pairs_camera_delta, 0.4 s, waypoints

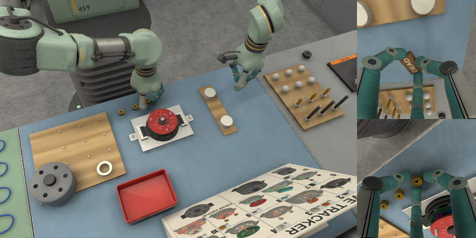R -104 -63 849, -8 51 86, 75 60 -28, 27, tips 0 -21 146, 19 11 147, -19 11 147. L 201 -128 841, -8 51 86, -69 -64 32, 27, tips 0 7 146, 26 -12 148, -26 -11 148. Base. Camera 721, 8 -51 -86

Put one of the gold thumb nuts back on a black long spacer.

R: position x=+0 y=+0 z=+1 grip=-10 thumb thumb_x=+0 thumb_y=+4 thumb_z=+1 index index_x=-5 index_y=-3 index_z=+0 middle middle_x=+5 middle_y=-3 middle_z=+0 | L: position x=+0 y=+0 z=+0 rotation rx=-0.3 ry=+0.2 rz=+0.7 grip=-15 thumb thumb_x=+0 thumb_y=-2 thumb_z=-1 index index_x=-21 index_y=+5 index_z=-7 middle middle_x=+22 middle_y=+4 middle_z=-8 | base forward=+0 left=+0 turn_left=+0.0
